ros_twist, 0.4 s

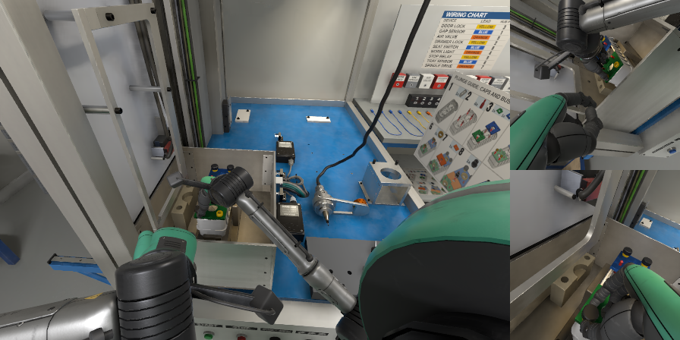R 522 -196 977, 23 28 -93, 88 -46 8, 9, tips 16 29 125, 15 63 126, 6 44 74, -10 40 66, -21 39 59. L 319 -62 1073, 26 25 -93, -83 55 -9, 0, tips 33 -78 95, 29 -110 121, 5 -40 64, -10 -37 59, -22 -38 54. Base. Head -36 36. Camera 83 -51 1437, 65 -47 -60, -58 -81 2

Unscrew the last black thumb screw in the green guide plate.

right_twist: {linear: {x: 0.004, y: 0.005, z: 0.000}, angular: {x: -0.65, y: 0.04, z: 1.62}}
right_gripper: {position: 0.000}
right_thumb: {thumb_x: 0.002, thumb_y: 0.019, thumb_z: -0.008}
right_index: {index_x: 0.004, index_y: -0.017, index_z: -0.008}
right_middle: {middle_x: 0.000, middle_y: 0.000, middle_z: -0.009}
right_ring: {ring_x: 0.000, ring_y: 0.000, ring_z: -0.009}
right_little: {little_x: 0.002, little_y: 0.001, little_z: -0.007}
left_twist: {linear: {x: 0.000, y: 0.000, z: 0.000}, angular: {x: 0.00, y: 0.00, z: 0.00}}
left_gripper: {position: 0.000}
left_thumb: {thumb_x: 0.000, thumb_y: 0.000, thumb_z: 0.000}
left_index: {index_x: 0.000, index_y: 0.000, index_z: 0.000}
left_middle: {middle_x: 0.000, middle_y: 0.000, middle_z: 0.000}
left_ring: {ring_x: 0.000, ring_y: 0.000, ring_z: 0.000}
left_little: {little_x: 0.000, little_y: 0.000, little_z: 0.000}
cmd_vel: {linear: {x: 0.000, y: 0.000}, angular: {z: 0.000}}
head: {pan: 0.00, tilt: 0.00}
